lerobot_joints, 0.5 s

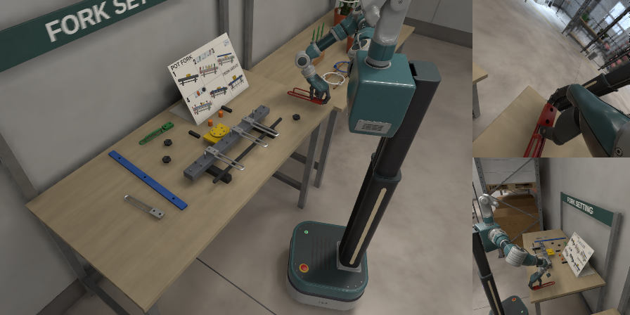R joints 55 98 -96 109 99 -83 -155, 174 -445 52, 0 0 -100, -95 32 0, 43, tips 15 17 124, 23 76 125, 6 76 125, -10 43 56, -22 42 51. Torso joints 781. Base. Camera 289 1056 1074, 14 -70 -70, -98 -19 0
{"j1.pos": 55.2, "j2.pos": 98.1, "j3.pos": -95.9, "j4.pos": 109.4, "j5.pos": 99.3, "j6.pos": -82.9, "j7.pos": -154.5, "grip.pos": 45, "thumb_x.pos": 15.1, "thumb_y.pos": 17.3, "thumb_z.pos": 124.4, "index_x.pos": 23.5, "index_y.pos": 75.6, "index_z.pos": 125.2, "middle_x.pos": 6.0, "middle_y.pos": 75.5, "middle_z.pos": 125.1, "ring_x.pos": -10.0, "ring_y.pos": 43.1, "ring_z.pos": 55.8, "little_x.pos": -21.8, "little_y.pos": 41.9, "little_z.pos": 50.8, "t1.pos": 780.6, "forward.pos": 0.0, "left.pos": 0.0, "turn_left.pos": 0.0}

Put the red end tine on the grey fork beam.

{"j1.pos": 56.8, "j2.pos": 95.2, "j3.pos": -93.2, "j4.pos": 110.1, "j5.pos": 105.9, "j6.pos": -82.5, "j7.pos": -141.4, "grip.pos": 30, "thumb_x.pos": 20.1, "thumb_y.pos": 62.9, "thumb_z.pos": 106.3, "index_x.pos": 21.7, "index_y.pos": 50.6, "index_z.pos": 118.2, "middle_x.pos": 5.2, "middle_y.pos": 51.6, "middle_z.pos": 116.1, "ring_x.pos": -10.1, "ring_y.pos": 43.4, "ring_z.pos": 55.7, "little_x.pos": -21.1, "little_y.pos": 41.0, "little_z.pos": 51.6, "t1.pos": 780.6, "forward.pos": 0.1, "left.pos": 0.0, "turn_left.pos": 0.0}
